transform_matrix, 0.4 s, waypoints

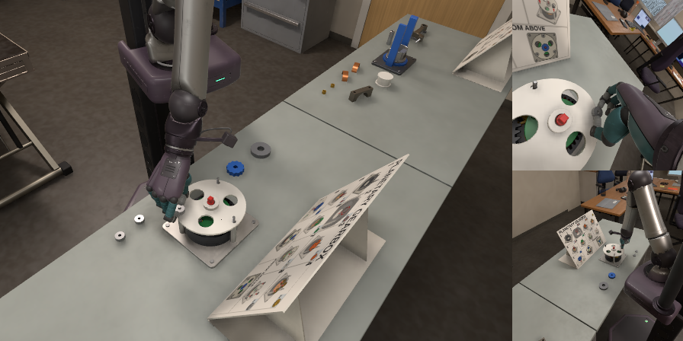R 447 -186 863, 0 1 -100, 62 -78 -1, 7, tips 15 32 106, 18 64 108, 6 44 66, -9 40 59, -21 39 53. Base. Camera 941 -363 1518, -56 43 -71, 56 83 7
matrix: 0.783 0.623 -0.002 0.447 0.623 -0.783 0.005 -0.186 0.002 -0.006 -1.000 0.863; gripper: 0.007; thumb: 0.015 0.032 0.106; index: 0.018 0.064 0.108; middle: 0.006 0.044 0.066; ring: -0.009 0.040 0.059; little: -0.021 0.039 0.053
base: 0.000 0.000 0.000

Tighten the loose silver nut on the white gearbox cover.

matrix: 0.854 0.520 0.000 0.446 0.520 -0.854 0.006 -0.185 0.003 -0.005 -1.000 0.862; gripper: 0.000; thumb: 0.020 0.052 0.094; index: 0.022 0.041 0.094; middle: 0.006 0.045 0.062; ring: -0.010 0.042 0.056; little: -0.021 0.040 0.052
